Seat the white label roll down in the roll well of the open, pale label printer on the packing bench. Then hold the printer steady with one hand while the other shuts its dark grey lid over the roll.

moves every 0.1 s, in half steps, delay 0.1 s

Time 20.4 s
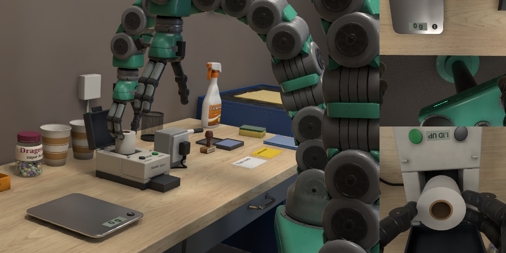C512 R459589623500600500446500416049t500464645i512530646m488530646e512492601 L488552541500600500558500582126t500575645i512426647m488426647e540472505

R500510500
R500510498
R500510498
R500510500
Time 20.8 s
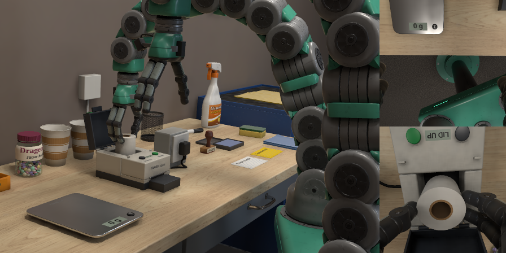C512 R460592623500600500446500416049t500464645i512530646m488530646e511493601 L488552541500600500558500582126t500575645i512426647m488426647e540472505

R500510502
R500510502
R500510500
R502512500
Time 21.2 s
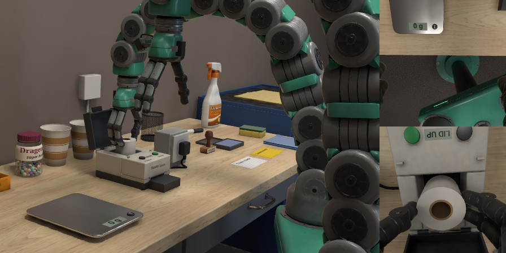C512 R460594623500600500446500416049t500464645i512530646m488530646e511494601 L488552541500600500558500582126t500575645i512426647m488426647e540472505

R502512500
R500512500
R500510500
R500508500
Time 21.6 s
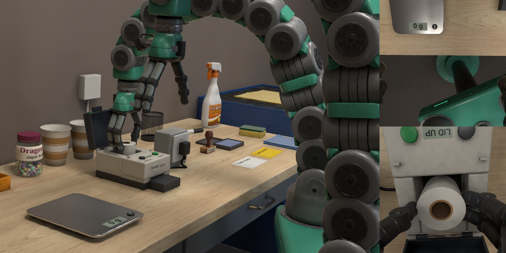C512 R460597623500600500446500416049t500464645i512530646m488530646e510495601 L488552541500600500558500582126t500575645i512426647m488426647e540472505

R500506498
R500506498
hold
hold
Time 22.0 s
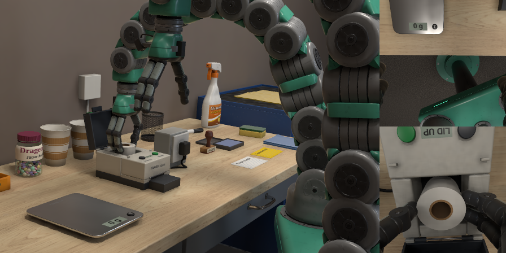C512 R460598623500600500446500416049t500464645i512530646m488530646e510496601 L488552541500600500558500582126t500575645i512426647m488426647e540472505

R502500500i500492499m500492499
Rt500505500i500496500m500496500
Rt500499500i500501500m500501500
hold
R500500500t500498500i500502500m500502500
Rt500498500i500502500m500502500
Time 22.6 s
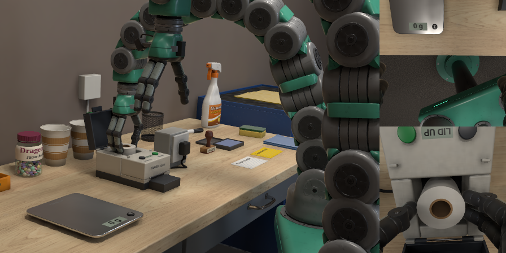C512 R460598623500600500446500416052t500462645i512531647m488531646e510496601 L488552541500600500558500582126t500575645i512426647m488426647e540472505

Rt500494500i500509500m500508500
Rt500496500m500508500
Rt500499500
hold
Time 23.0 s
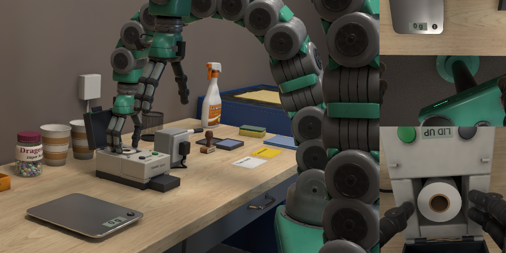C512 R460598623500600500446500416063t500458645i512538647m488538647e510496601 L488552541500600500558500582126t500575645i512426647m488426647e540472505

hold
hold
R500496500500502500500 L501502504500506500500
R500492500500504500500 L502506511502512502500
R500486500500508500500 L503512519503520505500
